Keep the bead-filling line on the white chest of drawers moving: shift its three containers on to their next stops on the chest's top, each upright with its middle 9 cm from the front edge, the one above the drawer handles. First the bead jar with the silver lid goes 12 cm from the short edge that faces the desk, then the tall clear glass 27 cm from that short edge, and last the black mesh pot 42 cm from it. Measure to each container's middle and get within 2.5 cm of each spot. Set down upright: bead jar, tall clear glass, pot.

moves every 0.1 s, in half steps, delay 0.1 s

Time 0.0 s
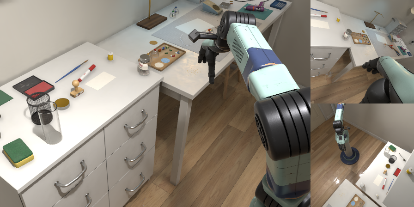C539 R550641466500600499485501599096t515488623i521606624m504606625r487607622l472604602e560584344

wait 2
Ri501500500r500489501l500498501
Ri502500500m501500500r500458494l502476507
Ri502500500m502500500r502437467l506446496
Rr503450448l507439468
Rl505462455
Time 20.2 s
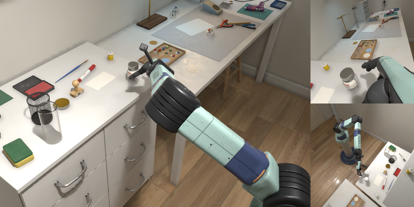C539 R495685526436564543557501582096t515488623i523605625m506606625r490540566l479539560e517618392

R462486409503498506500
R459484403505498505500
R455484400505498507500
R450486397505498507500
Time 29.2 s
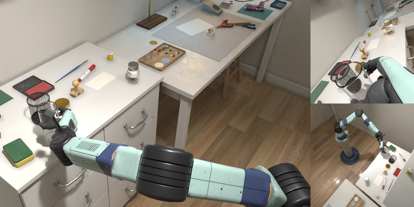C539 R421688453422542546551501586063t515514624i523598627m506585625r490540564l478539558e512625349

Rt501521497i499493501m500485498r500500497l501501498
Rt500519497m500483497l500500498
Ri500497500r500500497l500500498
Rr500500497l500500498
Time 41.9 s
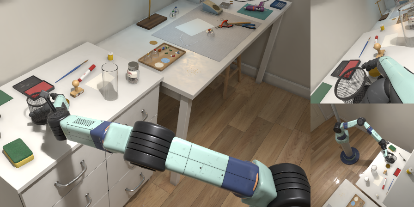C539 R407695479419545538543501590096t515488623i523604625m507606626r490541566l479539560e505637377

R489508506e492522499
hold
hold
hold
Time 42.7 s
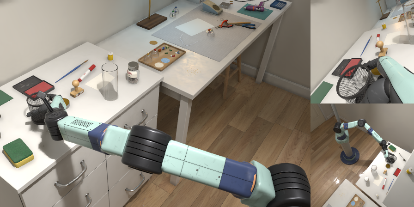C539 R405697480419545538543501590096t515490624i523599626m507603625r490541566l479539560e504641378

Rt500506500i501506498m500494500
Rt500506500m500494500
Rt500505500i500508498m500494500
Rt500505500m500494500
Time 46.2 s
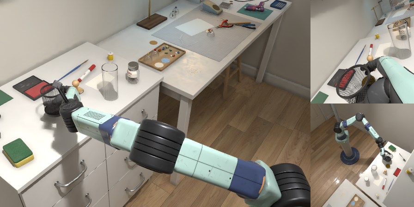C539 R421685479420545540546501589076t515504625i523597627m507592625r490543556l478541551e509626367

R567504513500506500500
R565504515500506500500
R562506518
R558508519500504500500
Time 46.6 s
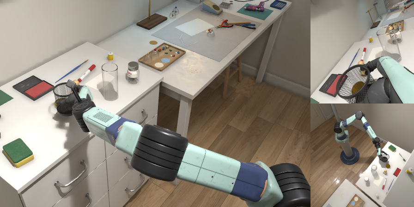C539 R432685481421545543548501587076t515504625i523597627m507592625r490543556l478541551e510625362

R552514522500504498500
R546520521
R536526520
R527530516500502500500
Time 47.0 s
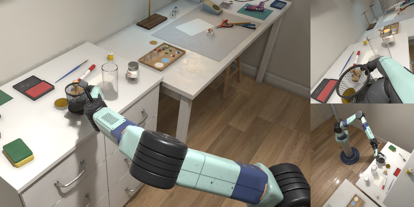C539 R441687484422545544550501586076t515504625i523597627m507592625r490543556l478541551e509627359

R516534511
R509532507
R505532503
R504524501
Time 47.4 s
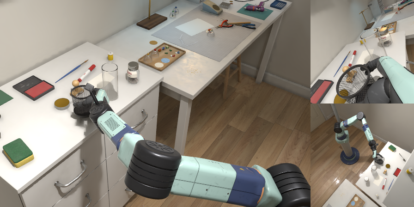C539 R444692486423545545551501586076t515504625i523597627m507592625r490543556l478541551e507634358

R502520500
R502514500
R500510500
R500506500
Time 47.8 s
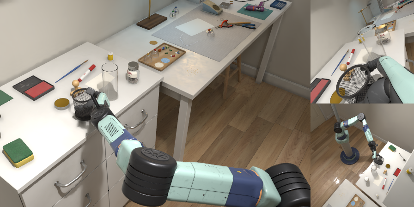C539 R445696486423545545551501586076t515504625i523597627m507592625r490543556l478541551e505638357

hold
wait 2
Rt500506500m500495500
Rt499500500i499500500m500499500
Rt500498500i500502499m500502500
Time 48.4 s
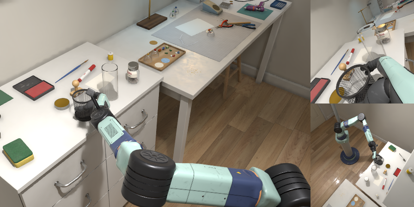C539 R445697486423545545551501586077t515503625i523597627m507593625r490543556l478541551e505639357

Rt500496500m500504500
Rt500487499i501504499m500513500r500499502l500499501
Rt500485498i501508498r500499504l500499504
Rt500489498i500509497l500499503
Rt500497499r500499506l501499505
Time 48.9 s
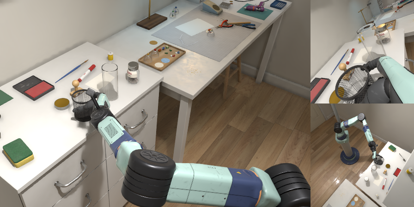C539 R445697486423545545551501586096t515491624i524600626m507604625r490542558l478541553e505639357

Rl501499504
Rr500499505l501499504
Rr500500502l500500502
Rr500500502
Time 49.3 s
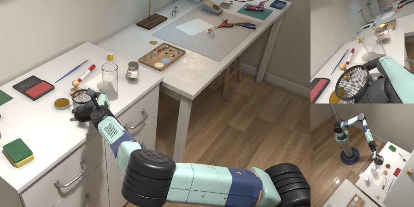C539 R445697486423545545551501586096t515487623i523601626m507606625r490540564l479539558e505639357

hold
R504498497
R511494494
R522488486
R533480480
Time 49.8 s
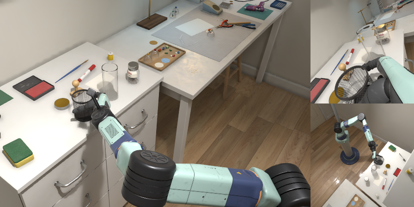C539 R446696486423545545551501586096t515488623i523601626m507606625r490540566l478539559e505639356

R542474473
R554466469
R562460461
R570454458
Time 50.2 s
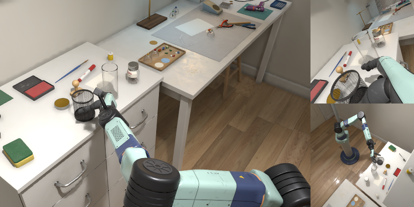C539 R453692482423545545551501586096t515488623i523601626m507606625r490540566l478539559e507638349

R574448457e532474436
R572444457
R570438460e542452448
R565438463e545444456
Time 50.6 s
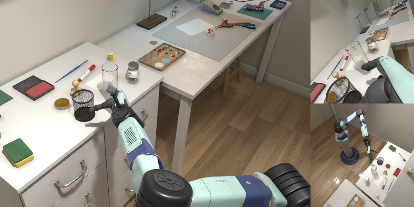C539 R465683474423545545551501586096t515488623i523601626m507606625r490540566l478539559e511634339

R557440468
R548450474
R537458478
R528468485
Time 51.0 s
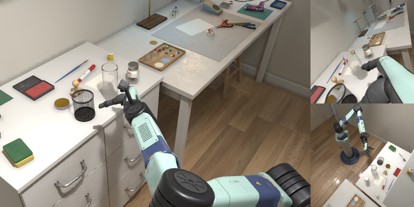C539 R474674469423545545551501586096t515488623i523601626m507606625r490540566l478539559e519625332

R518478489
R511486494
hold
hold
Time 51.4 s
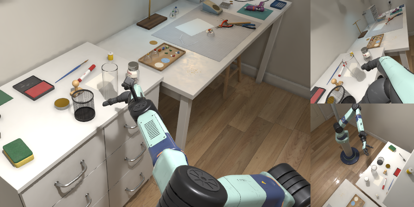C539 R477670467423545545551501586096t515488623i523601626m507606625r490540566l478539559e523620330

hold
hold
hold
hold
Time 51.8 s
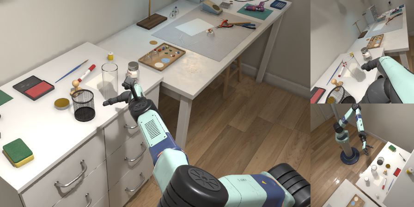C539 R477670467423545545551501586096t515488623i523601626m507606625r490540566l478539559e523620330

hold
hold
hold
hold
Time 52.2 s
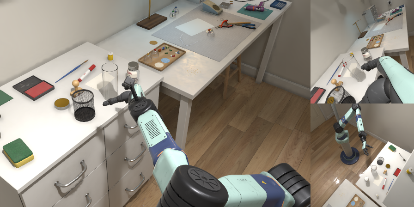C539 R477670467423545545551501586096t515488623i523601626m507606625r490540566l478539559e523620330

done
